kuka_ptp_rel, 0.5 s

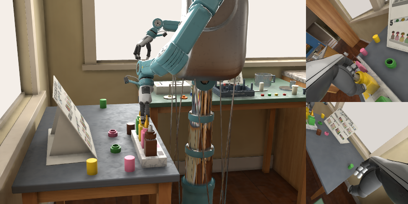R joints -37 52 35 114 80 -63 -34, 299 -449 278, 0 0 -100, 87 50 0, 35, tips 16 22 124, 21 72 126, 4 72 125. L joints 34 37 -82 106 31 -114 167, 275 259 128, 1 0 -100, 11 -99 0, 36, tips 16 -21 124, 22 -72 125, 4 -71 125. Torso joints 575. Base. Camera 233 1664 588, 0 -96 -26, -100 -1 1

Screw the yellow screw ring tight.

R: PTP_REL {A1 0.02, A2 0.03, A3 -0.01, A4 0.02, A5 -0.01, A6 -0.01, A7 0.06}
R: GRIP(35.3)
L: PTP_REL {A1 5.74, A2 6.38, A3 -16.28, A4 9.75, A5 -16.46, A6 10.55, A7 -20.57}
L: GRIP(20.4)
L: SET_thumb({thumb_x 0.2, thumb_y -2.7, thumb_z -0.3})
L: SET_index({index_x -0.4, index_y 1.9, index_z -1.1})
L: SET_middle({middle_x -0.4, middle_y 1.2, middle_z -0.7})
